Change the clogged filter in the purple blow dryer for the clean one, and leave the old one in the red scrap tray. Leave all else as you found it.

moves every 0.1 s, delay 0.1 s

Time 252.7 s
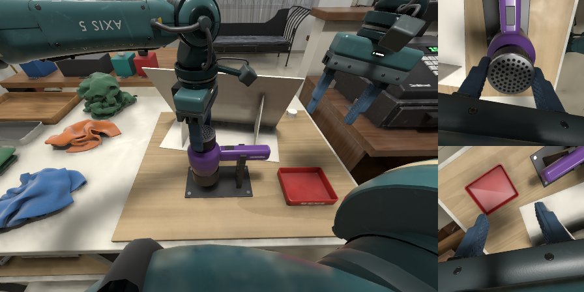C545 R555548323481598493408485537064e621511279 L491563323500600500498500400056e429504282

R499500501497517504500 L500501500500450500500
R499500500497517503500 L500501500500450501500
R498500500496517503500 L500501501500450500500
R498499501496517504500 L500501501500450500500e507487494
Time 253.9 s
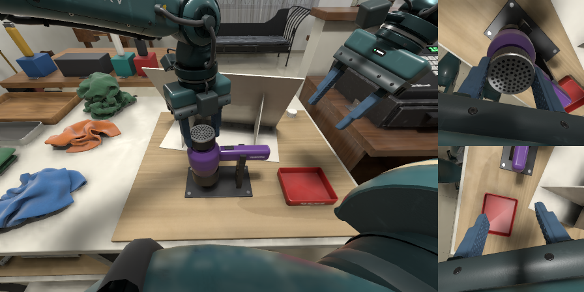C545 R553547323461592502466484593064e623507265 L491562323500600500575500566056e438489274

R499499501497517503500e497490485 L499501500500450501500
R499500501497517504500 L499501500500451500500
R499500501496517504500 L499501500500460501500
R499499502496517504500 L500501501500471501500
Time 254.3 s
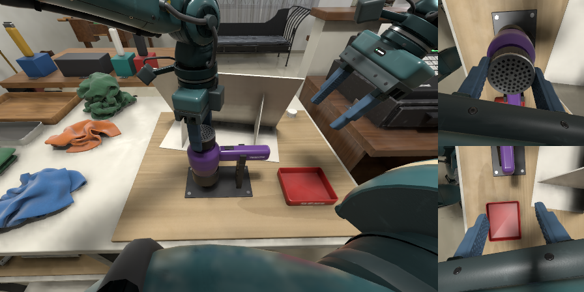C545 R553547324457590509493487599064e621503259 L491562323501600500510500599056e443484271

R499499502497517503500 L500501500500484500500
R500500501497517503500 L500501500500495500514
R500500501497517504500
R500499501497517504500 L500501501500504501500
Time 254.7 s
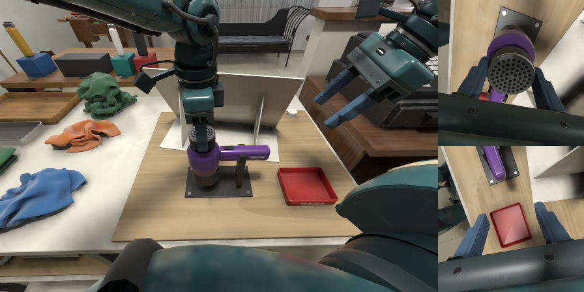C545 R553547324456588516520492598064e620500253 L491563323501600500489500599066e444483270

R500499501497516503500 L500500500500523500500
R499500501497514503500 L500500500500544500500
R499500501497511502500 L499500500500552500500
R501500501498508502500 L501500500499553500500
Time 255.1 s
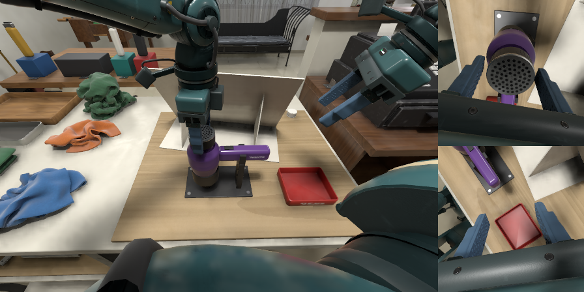C545 R552546325456587522542498591064e617496249 L491563323500600500534500594070e440487273

R500500500499504501500 L501500500499554500500e489512508
R500500500e501502500 L500500500500554500500
R500500500500500500500e502503500 L500500500500554500500
L500500500500554499500
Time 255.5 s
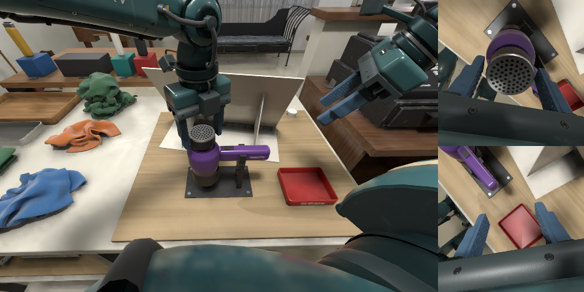C545 R553546325456587523547500588064e617496248 L491562323500600500592500539070e435492277

L500500500500553499500
L500500500500553500500
L501500500500553500500
L500500500500554500500
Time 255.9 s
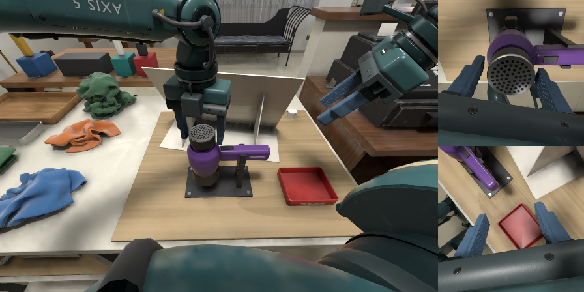C545 R553546325456587524547500588064e617496248 L491563323500600500591500459070e431499280

L500500500500554500500e496510505
L500500500499553500500
L500500500500553500500
L500500500500554500500
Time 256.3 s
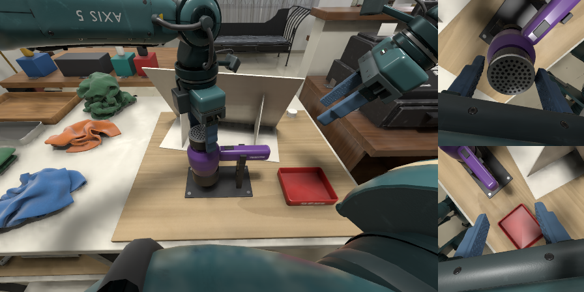C545 R553546325456587524547500588064e617496248 L491563323500600500531500405070e428504282

L500500500500554500500
L500500500499550500500
L500500500499531500500
L501500500500510500500
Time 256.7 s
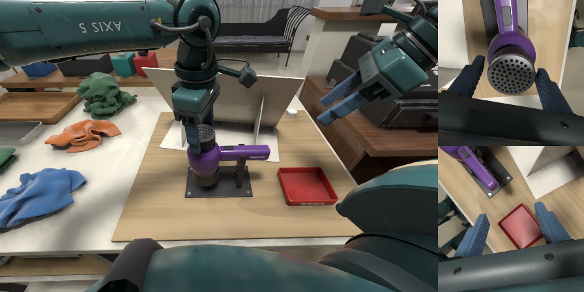C545 R553546325456587523547500588064e617496248 L491562323500600500458500409070e427509284

hold
L500500500500500500460
L500500500500500500460
L500500500500499500460
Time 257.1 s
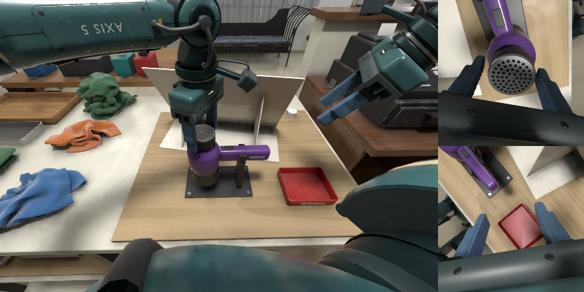C545 R553546325456587523547500588064e617496248 L491563323500600500454500411061e427509284

L500501500500499500460
L500500500500497500490
L500500500500479500490e501493497
L500500500500459500490
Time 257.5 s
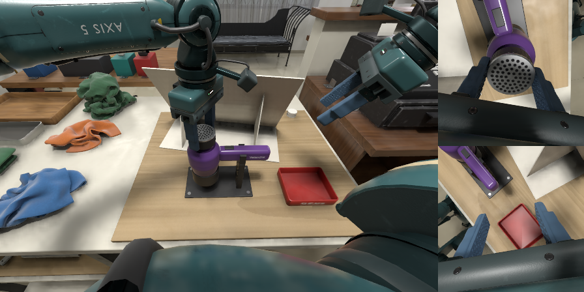C545 R553546325456587523547500588064e617496248 L491562323500600500460500408057e428507283

L500500500500450500500
L500500500500449500500
L500500500500449500500
L500501500500449501500e506486494
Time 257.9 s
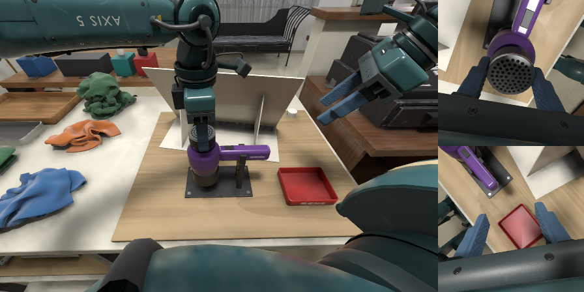C545 R553546325456587523547500588064e617496248 L491562323500600500533500406057e429503282

L500501500500450501500
L500501500500450500500
L500501500500449500500
L500501500500449501500
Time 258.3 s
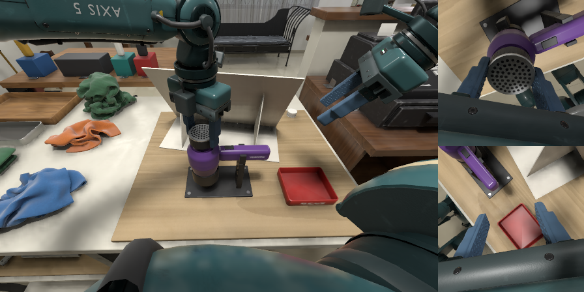C545 R553546325456587523547500588064e617496248 L491562323500600500590500457057e431497279

L500501500500450501500
L500501500500450500500e510486493
L500501500500450500500
L500501500500449501500
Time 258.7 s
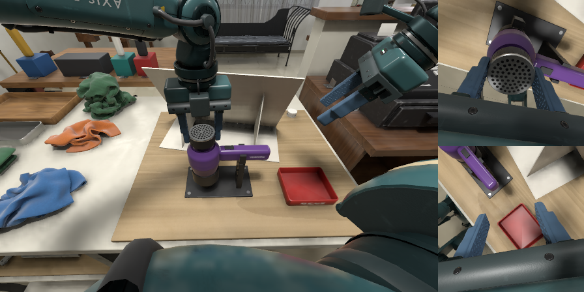C545 R553546325456587524547500588064e617496248 L491562323500600500595500532057e435491276

L500501500500449501500
L500501500500449501500
L500501500500450500500
L500501500500452500500
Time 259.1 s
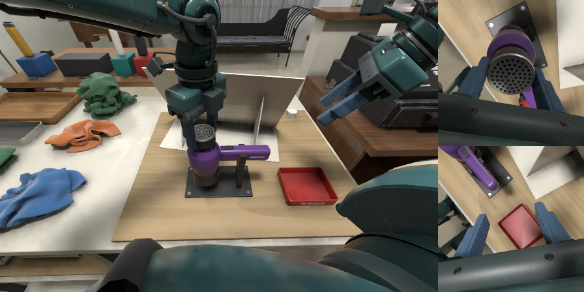C545 R553546325456587523547500588064e617496248 L491562323500600500544500590057e440486273

L500501500500460501500
L500501500500470501500
L499501500500484500500
L499501500500495500514
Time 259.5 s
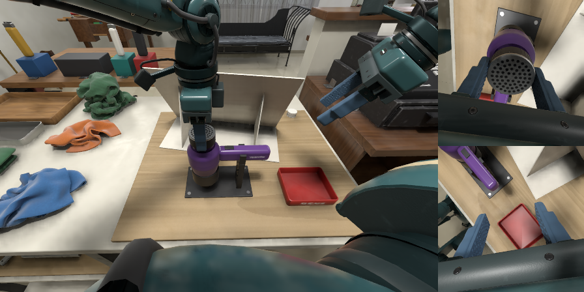C545 R553546325456587523547500588064e617496248 L491562323500600500491500600057e443483270

L500501500500499501513
hold
L500500500500501500500
hold
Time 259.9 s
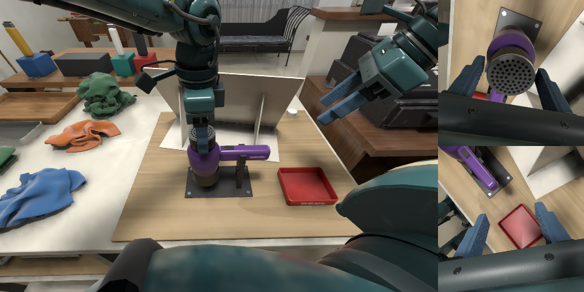C545 R553546325456587523547500588064e617496248 L491562323500600500489500599070e444483270

hold
hold
L500500500500523500500
L500500500499546500500
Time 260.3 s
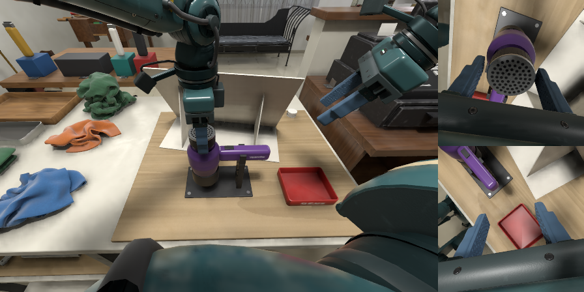C545 R553546325456587524547500588064e617496248 L491562323500600500504500600070e442484271

L500500500499553500500e487511509
L500500501500553500500
L500499500500554500500
L500500500500554500500
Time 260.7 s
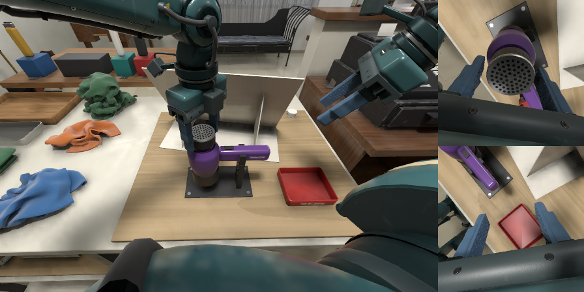C545 R553546325456587524547500588064e617496248 L491562323500600500576500565070e437490275

L500500500500554499500
L500500500499553500500
L500500500500553500500e494512506
L500500500500554500500
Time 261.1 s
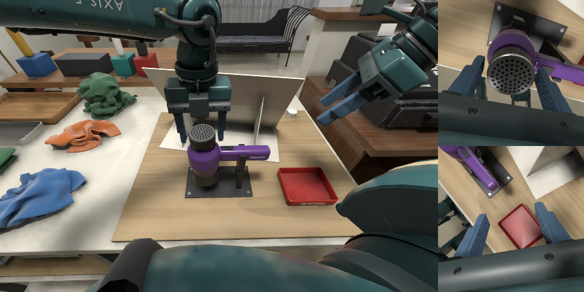C545 R553546325456587523547500588064e617496248 L491562323500600500599500489070e432496278

L500500500500554500500
R500500500 L501500500499553500500
L500501500499553500500
L500500500500554499500e495510505
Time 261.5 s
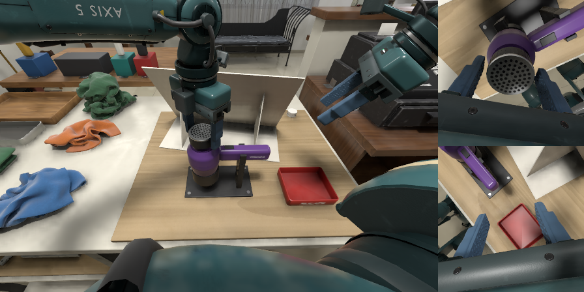C545 R553546325456587523547500588064e617496248 L491562323499600500567500426070e430500281

L500500500500554499500
L500500500500553500500
L500500500500553500500
L500500500500550500500
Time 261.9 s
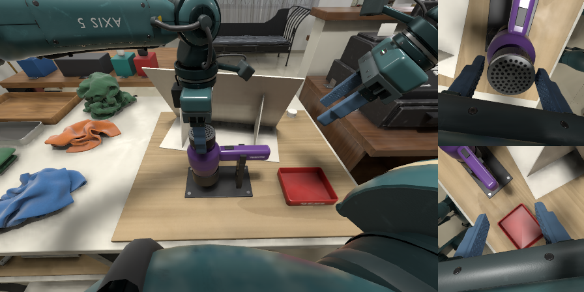C545 R553546325456587523547500588064e617496248 L491562323500600500481500402070e428507283

L500501500500531500500
L500500500500510500500
hold
L501500500500500500460
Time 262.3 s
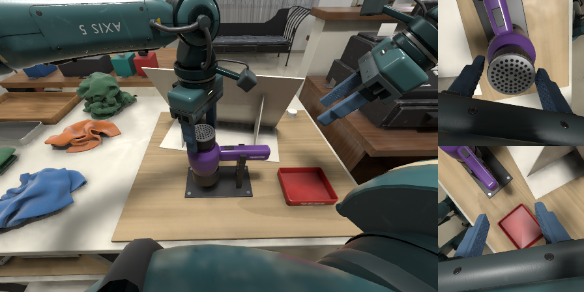C545 R553546325456587523547500588064e617497248 L491562323500600500454500411070e427509284

L501500500500500500460
L500500500500500500460
L500500500500500500460
L500500500500500500490
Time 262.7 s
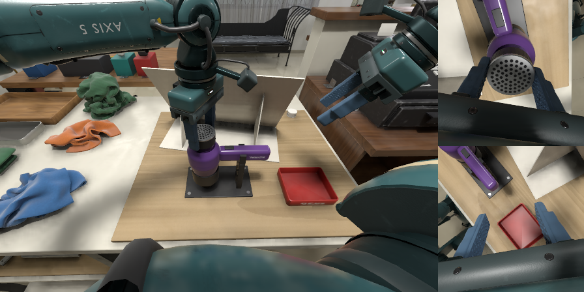C545 R553546325456587523547500588064e617497248 L491562323500600501454501411056e427509284

L500500500500500500490
L500500500500496500490
L500500500500478500500
L500500500500459500500e504488496
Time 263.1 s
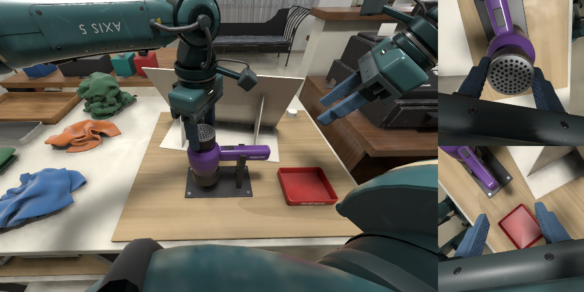C545 R553546325456587523547500588064e617496248 L491562323500600501468501405056e427508284

L500500500500451500500
L500500500500450500500
L500500500500449500500
L500500500500449500500
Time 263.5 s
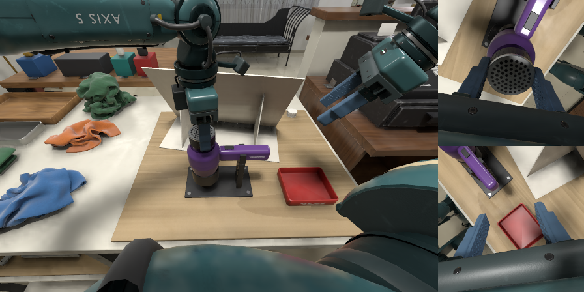C545 R553546325456587523547500588064e617496248 L491562323500600500542500409056e429503282

L500500500500449500500
L500500500500450500500
L500500500500450500500e507486494
L500500500500449500500
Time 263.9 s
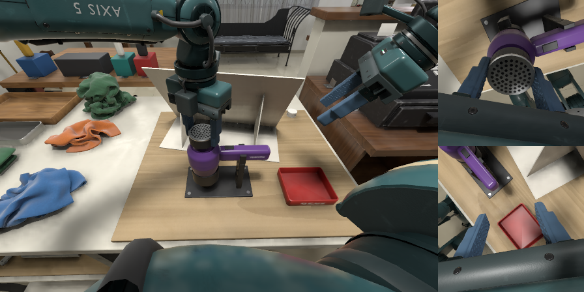C545 R553546325456587523547500588064e617496248 L491562323500600500594500466056e431497279

L500501500500450500500
L500501500500450501500
L500501500500449501500
L500501500500449500500
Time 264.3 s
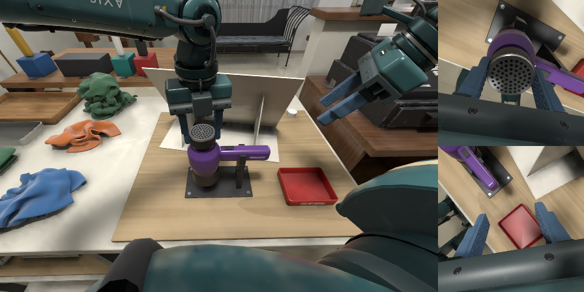C545 R553546325456587524547500588064e617497248 L491562323500600500595500532056e434494277

L500501500500449500500e512486491
L500501500500450501500
L500501500500450501500
L500501500500451501500
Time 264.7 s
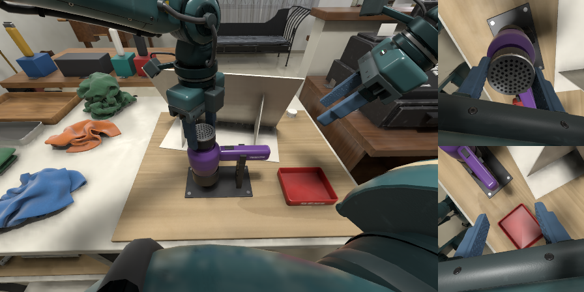C545 R553546325456587523547500588064e617497248 L491562323500600500535500594056e440486273

L500501500500460500500
L500500500500471500500
L500495500500484501500
L500489500500495501500
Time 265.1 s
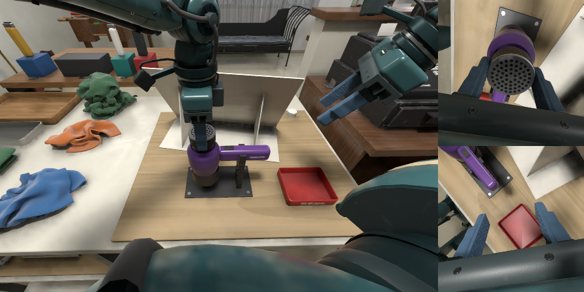C545 R553546325456587523547500588064e617496248 L491561323500600500490500600056e444483270

L500482500
L499478500
L500480500
L500485501
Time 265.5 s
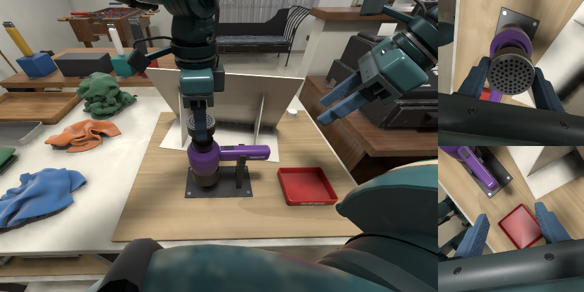C545 R553546325456587523547500588064e617497248 L491553323500600500490500599056e443481268

L500491501
hold
hold
hold
R489501500 L492500499
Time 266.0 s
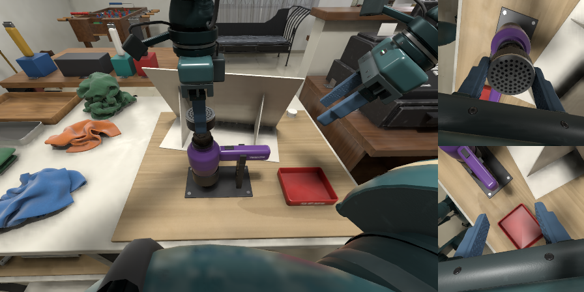C545 R553546325456587523547500588064e617497248 L491551323500600500490500599056e443481268

R476502499 L483500499
R464503499 L474500500
R458503499500501500500 L469499500
R454503499e485482532 L465499499
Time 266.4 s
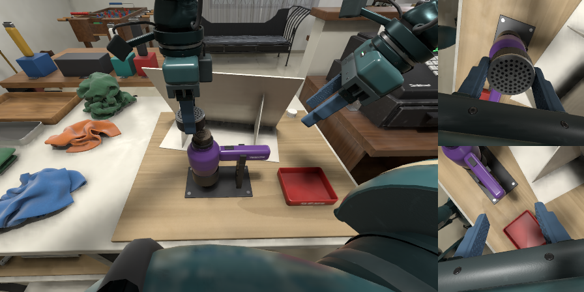C545 R540547325456587523547500588064e613490257 L483551323500600500490500599056e436480265

R453503499e481481535 L462499499
R453503499e477481537 L462499500
R452503499e474483539 L462499499
R452503500501501500500e470486539 L462500499
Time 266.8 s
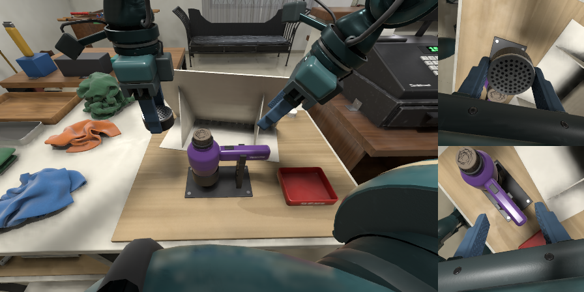C545 R519549324456587523547500588064e603481274 L466550323500600500490500599056e424479261

R452502500501501500503e467487537 L463500499
R454502500e465488533 L467499499
R459502500500500501497e466490528 L472499499
R468502500e473495521 L479500499e483506496
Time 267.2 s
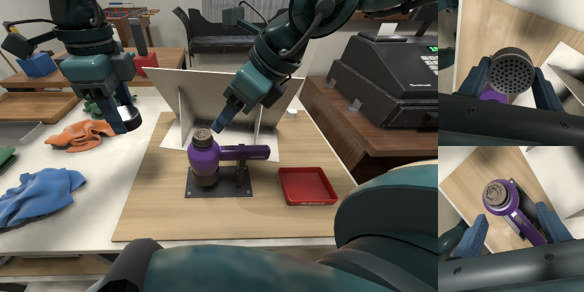C545 R501550324457587524547499588067e591477285 L452550322500600500490500599056e417480258

R477501500e482499515 L485500500e485508499
R488500500e492501509 L492500500
Re499501503
hold
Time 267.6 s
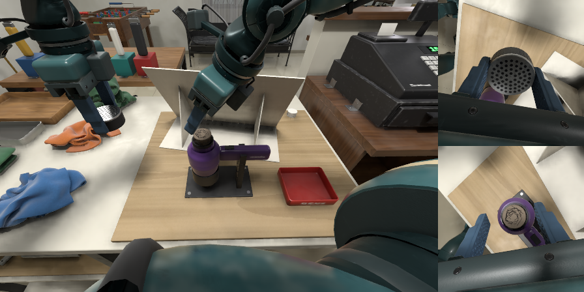C545 R490551323456587524547500588062e582475293 L445550322500600500490500599056e411482257

hold
R500508500500500500503e500503505
R500515500500500500495e499506511
R500517501e498507513
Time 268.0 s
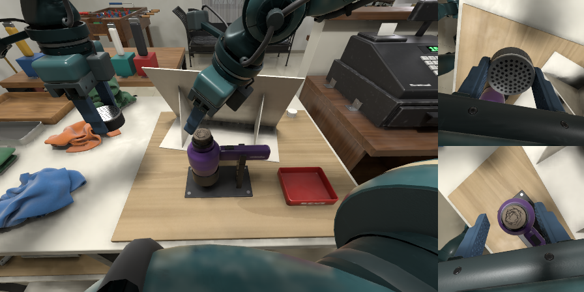C545 R490553323456587524547500588065e582477295 L445550322500600500490500599056e411482257

R499517501500500500495e498508514
R499516500e498509513 L500500500
R500514500e499508512
R500508500e500505507
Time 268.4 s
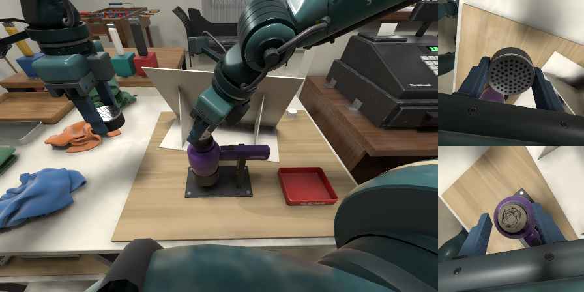C545 R490561323456587524547500588056e581480301 L445550322500600500490500599056e411482257

hold
R500500500
R500500500500500500473
hold
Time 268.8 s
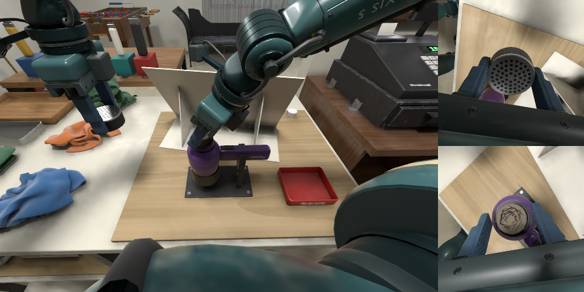C545 R490562324456587524547500588056e581481301 L445550322500600500490500599056e411482257

hold
hold
hold
hold
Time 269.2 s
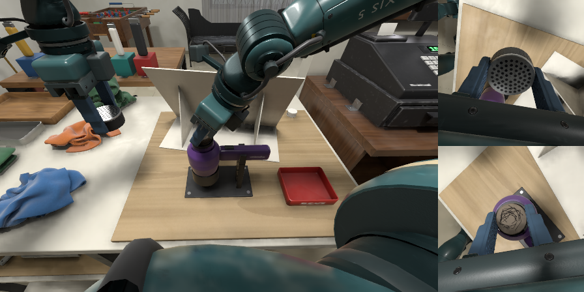C545 R490562323456587524547500588038e581481301 L445550322500600500490500599056e411482257

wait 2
R500495500
R500489500e509506502
R501483500e513510504
R501481500e513511504
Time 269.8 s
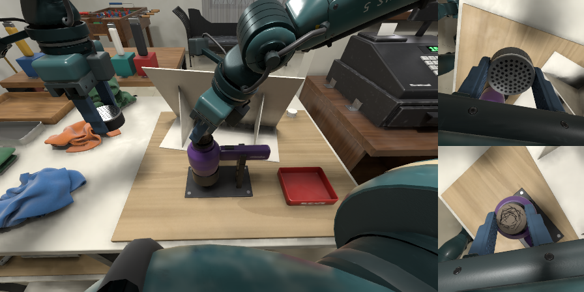C545 R490558323456587524547500588038e585483302 L445550322500600500490500599056e411482257

R500482500e509509503
R500486500e506506502
R500492500
hold
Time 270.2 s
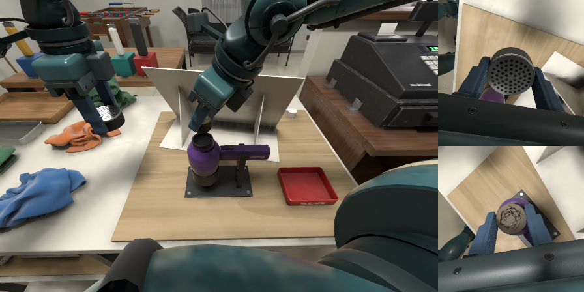C545 R490551323456587524547500588038e587486303 L445550322500600500490500599056e411482257

hold
hold
R512501501500499500500
R526502502
R538501502500498501500
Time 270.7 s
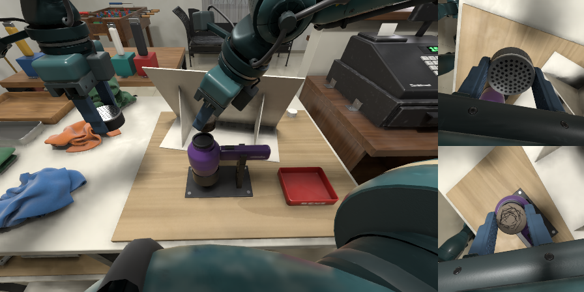C545 R496552324456587523546500589038e594490301 L445550322500600500490500599056e411482257

R545502502500497500500
R549503502500496499500
R551505502500496499500
R550509501500497499500
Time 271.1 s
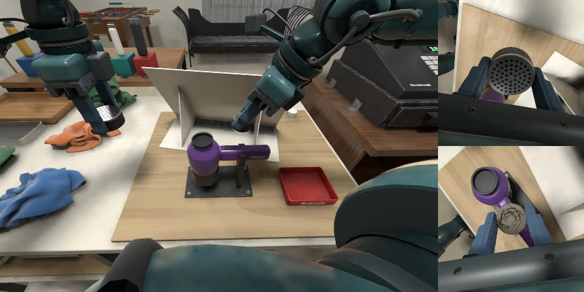C545 R517553325454586521542500591038e615512294 L445550322500600500490500599056e411482257

R549514500500496499500
R546521498500492499500e513592484
R543527497500488499500e502589480
R541533495500486499500e493577474
